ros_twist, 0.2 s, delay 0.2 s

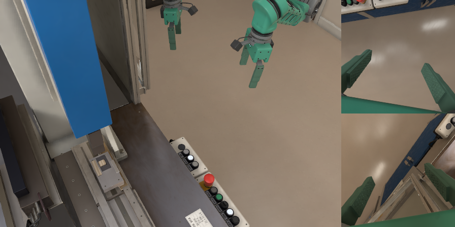R 404 27 241, -3 13 -99, 65 75 8, 104. L 315 350 278, 7 -2 -100, -39 -92 -1, 104. Base. Camera 949 927 1022, -33 -56 -76, -87 50 0

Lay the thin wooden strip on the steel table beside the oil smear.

right_twist: {linear: {x: 0.000, y: 0.000, z: 0.000}, angular: {x: 0.00, y: 0.00, z: 0.00}}
right_gripper: {position: 0.104}
left_twist: {linear: {x: 0.000, y: 0.000, z: 0.000}, angular: {x: 0.00, y: 0.00, z: 0.00}}
left_gripper: {position: 0.104}
cmd_vel: {linear: {x: 0.066, y: 0.168}, angular: {z: 0.00}}
